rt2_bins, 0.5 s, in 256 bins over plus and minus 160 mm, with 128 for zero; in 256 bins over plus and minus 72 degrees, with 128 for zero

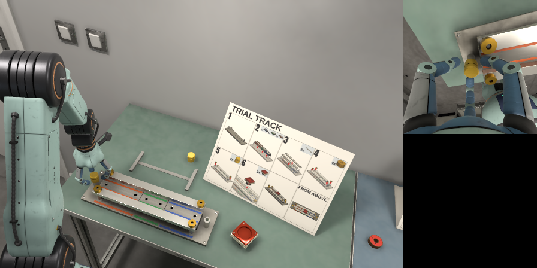R 363 152 68, 0 0 -100, -68 -73 0, 44, tips 0 -29 146, 27 15 146, -26 16 146. Base. Camera -194 -376 1011, 67 20 -71, 34 -94 6

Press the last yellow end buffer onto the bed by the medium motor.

0 127 127 141 128 128 128 175 128 128 128 127 128 129 128 128 128 128 128 128
